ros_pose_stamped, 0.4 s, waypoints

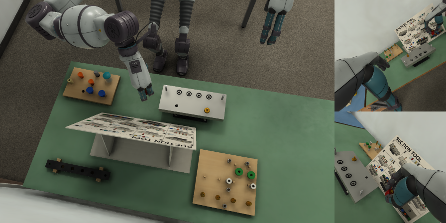R 739 48 967, 0 0 -100, 90 43 0, 12, tips 22 42 153, 34 74 154, 9 75 154. L 481 443 1108, 0 0 -100, -100 0 0, 119, tips 21 14 152, 30 -130 154, 6 -130 154. Base. Camera 1112 233 1772, -35 -10 -93, -19 98 -3
right_pose: {position: {x: 0.7389, y: 0.0484, z: 0.9669}, orientation: {x: -0.533, y: -0.846, z: 0.001, w: 0.001}}
right_gripper: {position: 0.0122}
right_thumb: {thumb_x: 0.0220, thumb_y: 0.0416, thumb_z: 0.1525}
right_index: {index_x: 0.0342, index_y: 0.0739, index_z: 0.1545}
right_middle: {middle_x: 0.0085, middle_y: 0.0745, middle_z: 0.1542}
left_pose: {position: {x: 0.4811, y: 0.4433, z: 1.1083}, orientation: {x: 0.707, y: -0.707, z: -0.001, w: 0.000}}
left_gripper: {position: 0.1190}
left_thumb: {thumb_x: 0.0214, thumb_y: 0.0135, thumb_z: 0.1519}
left_index: {index_x: 0.0299, index_y: -0.1296, index_z: 0.1536}
left_middle: {middle_x: 0.0058, middle_y: -0.1301, middle_z: 0.1545}
base: {forward: 0.0000, left: 0.0000, turn_left: 0.000}

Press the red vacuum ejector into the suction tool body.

right_pose: {position: {x: 0.7401, y: 0.1352, z: 0.9679}, orientation: {x: -0.479, y: -0.878, z: -0.002, w: -0.001}}
right_gripper: {position: 0.0000}
right_thumb: {thumb_x: 0.0241, thumb_y: 0.0677, thumb_z: 0.1435}
right_index: {index_x: 0.0313, index_y: 0.0596, index_z: 0.1494}
right_middle: {middle_x: 0.0080, middle_y: 0.0605, middle_z: 0.1482}
left_pose: {position: {x: 0.4811, y: 0.4436, z: 1.1087}, orientation: {x: 0.707, y: -0.707, z: 0.000, w: 0.000}}
base: {forward: 0.0004, left: -0.0002, turn_left: 0.000}
